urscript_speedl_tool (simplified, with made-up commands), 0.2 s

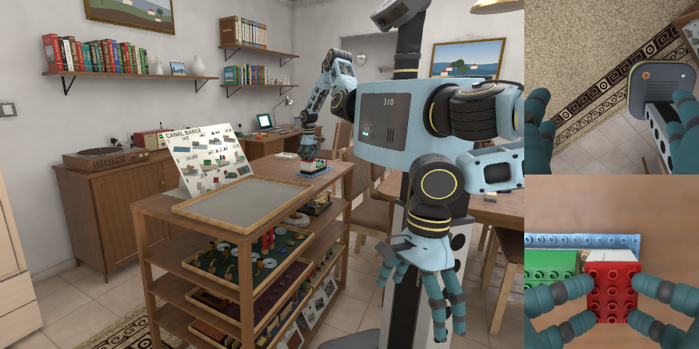R 230 345 1452, 2 100 -3, -63 -1 -77, 28, tips 19 -21 108, 19 23 110, -19 21 109, -19 -22 109. L 259 352 426, 0 100 0, -30 0 96, 112, tips 19 66 131, 19 -66 131, -19 -66 131, -19 66 131. Base. Camera 421, 0 27 96, 100 2 0

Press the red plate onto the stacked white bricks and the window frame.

right: speedl(in_tool([-0.004, -0.006, 0.001, 0.00, 0.00, 0.00]), a=5)
right: rq_move(224)
right: set_thumb([0.000, 0.000, 0.000])
right: set_index([0.000, 0.000, 0.000])
right: set_middle([0.000, -0.006, -0.004])
right: set_ring([0.000, 0.000, 0.000])
left: speedl(in_tool([0.000, 0.000, 0.000, 0.00, 0.00, 0.00]), a=5)
left: rq_move(0)
left: set_thumb([0.000, 0.000, 0.000])
left: set_index([0.000, 0.000, 0.000])
left: set_middle([0.000, 0.000, 0.000])
left: set_ring([0.000, 0.000, 0.000])
set_base([0.000, 0.000, 0.00])
